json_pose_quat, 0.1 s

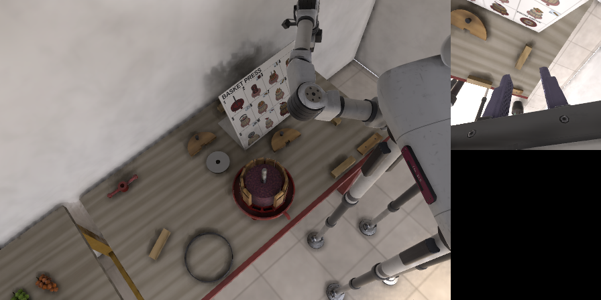R 627 188 1072, -7 -14 -99, 90 -44 0, 39. Base. Camera -218 624 2147, 44 -3 -90, -22 -97 -8
{"arm": {"position": [0.627, 0.188, 1.072], "rotation": [0.040, 0.846, 0.527, -0.067], "gripper": 0.039}, "base": [0.000, 0.000, 0.000]}

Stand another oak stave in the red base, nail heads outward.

{"arm": {"position": [0.627, 0.189, 1.072], "rotation": [0.042, 0.846, 0.527, -0.067]}, "base": [0.000, 0.001, 0.002]}
